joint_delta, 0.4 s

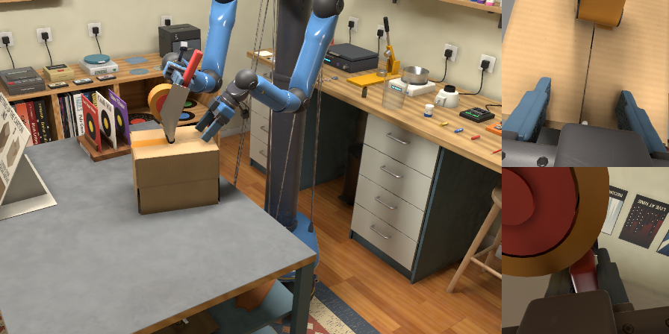R joints -6 17 107 57 -51 111, 653 -5 396, 68 73 1, -66 61 -44, 26. L joints -13 17 107 19 -87 -25, 604 24 222, 48 -44 -76, -68 -74 0, 73. Torso joints 770. Base. Camera 1881 896 931, -77 -42 -48, -49 87 3

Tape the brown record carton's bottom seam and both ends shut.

R500500498502501499474 L552498509589509428461 B500500500
